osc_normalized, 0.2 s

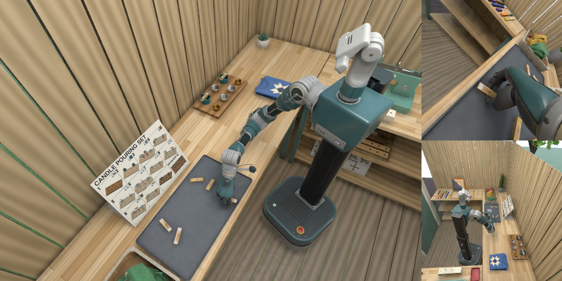R 490 -151 20, 0 1 -100, 83 56 0, 15, tips 15 32 124, 24 63 125, 6 63 125, -10 40 64, -21 39 57. Base. Camera 835 264 1187, -34 -51 -79, -78 62 -6

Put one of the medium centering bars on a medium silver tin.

[0.000, 0.000, 0.000, 0.000, 0.000, 0.000, 1.00, -0.006, -0.002, 0.003, 0.000, 0.000, 0.000, 0.000, 0.000, 0.000, 0.000, 0.006, -0.009, -0.006, 0.006, -0.005, 0.000, 0.000, 0.000]
